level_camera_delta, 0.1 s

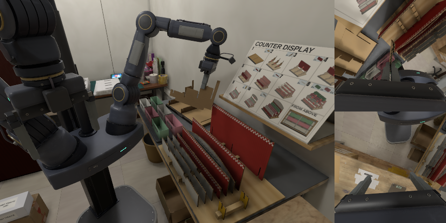R -216 207 287, 0 100 0, 67 0 74, 110. L 165 287 781, -22 98 -2, -43 -11 -89, 3. Base. Camera 585, -2 47 88, 100 4 0

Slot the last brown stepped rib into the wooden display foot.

R500500500500500500500 L493502549498480503497 B500500500
